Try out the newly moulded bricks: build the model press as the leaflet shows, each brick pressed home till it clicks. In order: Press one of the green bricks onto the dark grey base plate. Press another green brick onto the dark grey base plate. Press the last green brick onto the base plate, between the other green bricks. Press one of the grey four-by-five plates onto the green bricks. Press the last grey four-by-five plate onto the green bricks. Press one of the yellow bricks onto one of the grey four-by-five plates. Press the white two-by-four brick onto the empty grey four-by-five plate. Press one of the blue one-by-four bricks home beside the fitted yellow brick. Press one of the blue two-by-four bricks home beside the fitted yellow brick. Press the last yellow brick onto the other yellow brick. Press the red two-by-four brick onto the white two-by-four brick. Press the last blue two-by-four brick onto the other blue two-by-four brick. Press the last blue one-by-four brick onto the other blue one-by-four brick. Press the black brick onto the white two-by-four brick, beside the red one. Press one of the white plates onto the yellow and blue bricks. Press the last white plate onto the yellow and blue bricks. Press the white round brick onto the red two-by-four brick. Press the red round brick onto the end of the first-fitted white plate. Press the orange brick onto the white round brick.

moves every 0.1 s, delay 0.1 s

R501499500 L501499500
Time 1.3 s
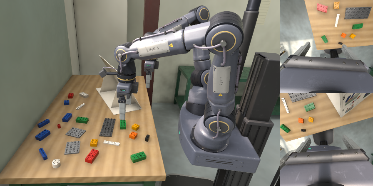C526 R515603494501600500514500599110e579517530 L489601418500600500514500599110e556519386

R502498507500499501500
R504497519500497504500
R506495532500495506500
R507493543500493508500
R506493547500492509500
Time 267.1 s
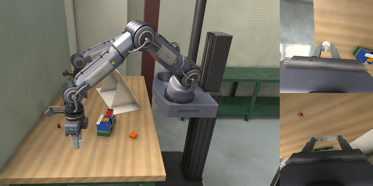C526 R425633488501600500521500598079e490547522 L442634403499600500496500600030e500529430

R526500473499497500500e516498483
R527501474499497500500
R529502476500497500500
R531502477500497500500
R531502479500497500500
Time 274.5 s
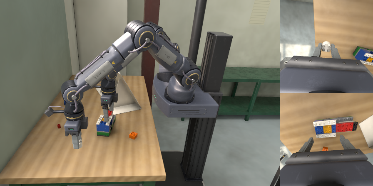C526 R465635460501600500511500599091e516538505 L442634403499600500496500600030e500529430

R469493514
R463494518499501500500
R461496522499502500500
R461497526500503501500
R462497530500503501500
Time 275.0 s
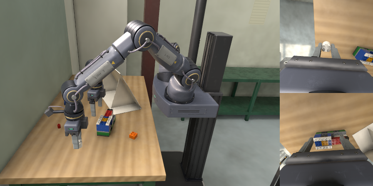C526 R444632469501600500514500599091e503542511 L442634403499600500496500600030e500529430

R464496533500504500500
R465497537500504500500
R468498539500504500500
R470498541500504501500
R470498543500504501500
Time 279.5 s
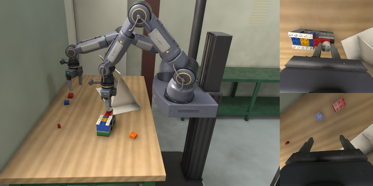C526 R403631533501600500533500594091e477549544 L461638483501600500509500600030e500513469

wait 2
L500500500
L500500499
hold
L501500500
hold
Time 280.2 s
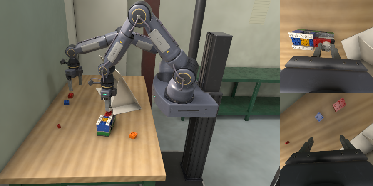C526 R403631533501600500533500594091e477549544 L461639483501600500509500600030e500514469

L501501500
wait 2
L501500501
hold
L501501500
hold
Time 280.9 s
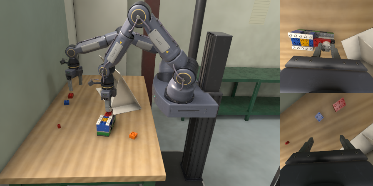C526 R403631533501600500533500594091e477549544 L461639483501600500509500600030e500514469

hold
L501500500
hold
L501501499
hold
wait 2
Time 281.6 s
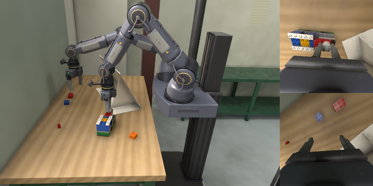C526 R403631533501600500533500594091e477549544 L461640483501600500509500600030e499514469

L501500501
hold
hold
L501500501
L501501501
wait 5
L501502500
L501505500
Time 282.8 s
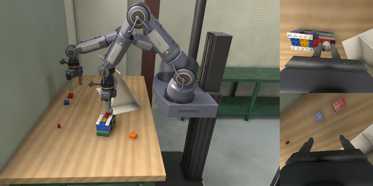C526 R403631533501600500533500594091e477549544 L461641483501600500509500600030e499515470

L501506500
L501507500
L501506500
L501507500
hold
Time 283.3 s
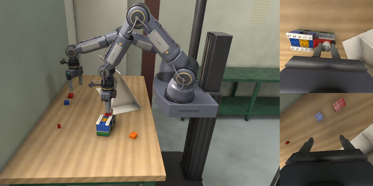C526 R403631533501600500533500594091e477549544 L461641483501600500509500600030e498515470

L501508500
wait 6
L501499501
L501498501500500500514
L502498501500500500513
hold
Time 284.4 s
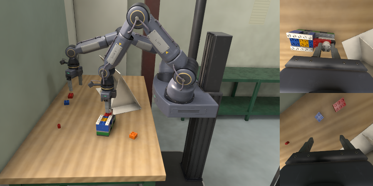C526 R402631533501600500533500594091e477549544 L461641483501600500509500600030e499515470

hold
hold
hold
L500499501
L500494501
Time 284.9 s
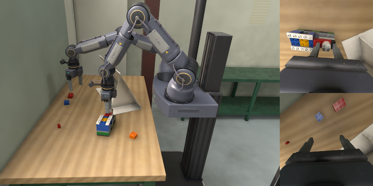C526 R403631533501600500533500594091e477549544 L461641483501600500509500600043e499515470

L500489500
L501485500
L502484500
L502489500
hold
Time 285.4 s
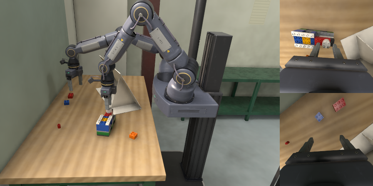C526 R403631533501600500533500594091e477549544 L461635483501600500509500600043e503511469

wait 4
L501500500
hold
hold
hold
L490499498
L479499495500500501500
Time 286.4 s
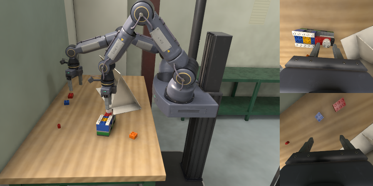C526 R403631533501600500533500594091e477549544 L461635483501600500509500600043e503511468

L467500493501500502500
L462501492501500503503
L460501491500500503500
L459500490500500503497
L460501491
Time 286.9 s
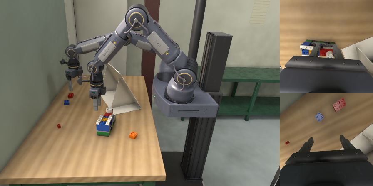C526 R403631533501600500533500594091e477549544 L443635479498600501509500600046e495519465

L459504492500500503493
L460506492500500503500
L461508490500499503500
L461510490500500503500
L461513491500500503500
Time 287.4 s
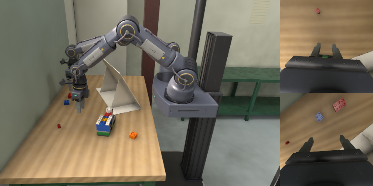C526 R403631533501600500533500594091e477549544 L423638474494600501509500600039e487529464

L461517492
L463520492501500503496
L466519492
L469516491500500503500
L475513493
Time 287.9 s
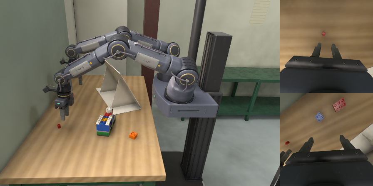C526 R403631533501600500533500594091e477549544 L402648468490600502509499600035e476554463

L483509496500500502500
L492504498
L498500500
hold
hold
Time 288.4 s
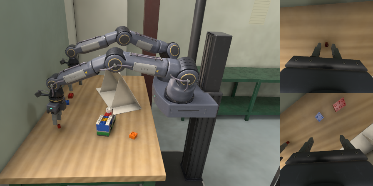C526 R403631533501600500533500594091e477549544 L395651466488599502509500600035e475562464

hold
hold
L501498501
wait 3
L503505500
L504511500
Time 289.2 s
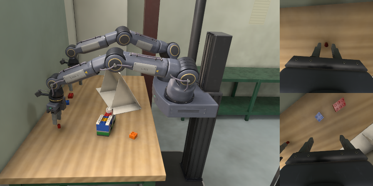C526 R403631533501600500533500594091e477549544 L395651466488599502509500600035e475562464

L504515500
L504513501
L504510500
L503507499
L503504499
